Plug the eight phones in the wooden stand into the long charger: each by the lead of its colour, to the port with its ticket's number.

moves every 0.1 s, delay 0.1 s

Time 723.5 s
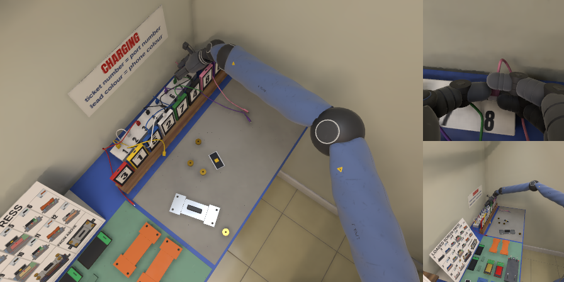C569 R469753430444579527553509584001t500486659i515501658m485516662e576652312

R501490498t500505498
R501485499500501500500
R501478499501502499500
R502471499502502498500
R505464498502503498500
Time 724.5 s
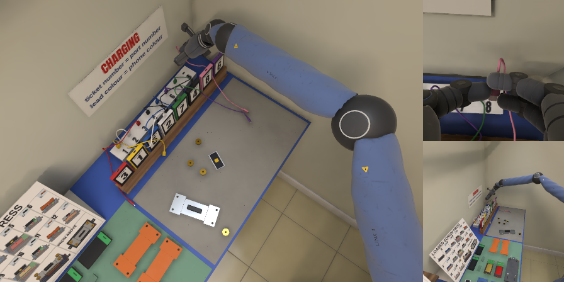C569 R475722428452581533559501581000t500486659i515501658m485516662e581625306

R527451484498500496500
R529452482497500496500
R530453481497500496500e514471488
R531455481497500496500
R532460479496500496500
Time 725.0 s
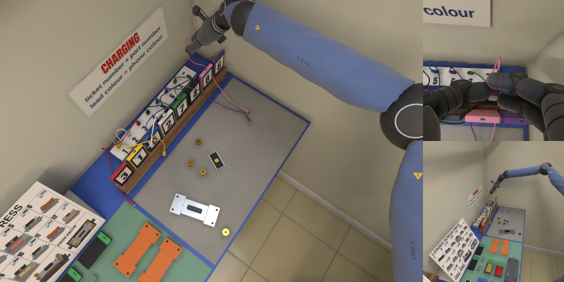C569 R490697419458585531559500581000t500486659i515501658m485516662e593603298

R534465476496500496500
R536472472495501495500
R538476470494502495500
R536480469494502495500
R533485470494503495500
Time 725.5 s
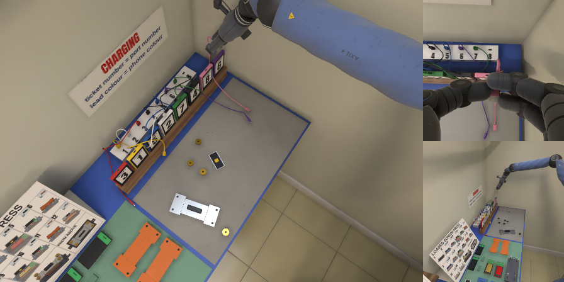C569 R509683404465590526561502579000t500486659i515501658m485516662e605585287

R525498469493504494500e504490492
R515512468493505494500
R505526466492506494500
R499534466492507494500
R496538465492508494500
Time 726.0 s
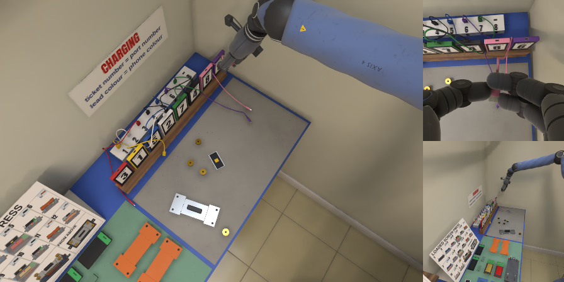C569 R516692387476595517570504572000t500486659i515501658m485516662e607580283

R496537465493508494500
R500537466493506494500
R504539467494504494500
R507539471495501494500e488516512
R509540472495499494500
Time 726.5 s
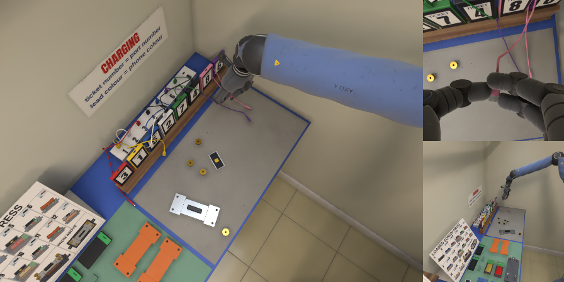C569 R516713370488599509577504564000t500486659i515501658m485516662e603583285

R511542473496498494500
R511541474496498494500
R512540474496498495500
R513539475497498496500
R516535477498498497500
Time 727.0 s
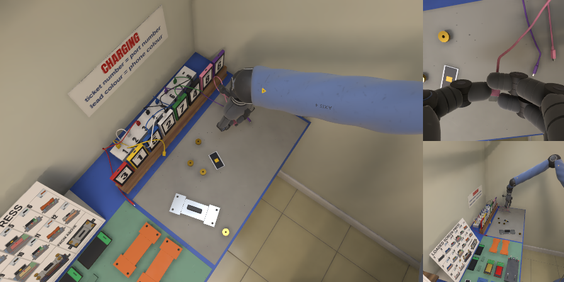C569 R522736356497600502574501567000t500486659i515501658m485516662e599589289

R519532478498497498500
R521529480499497499500e507514510
R521527481500497500500
R521526483500497500500
R520524484500498500500
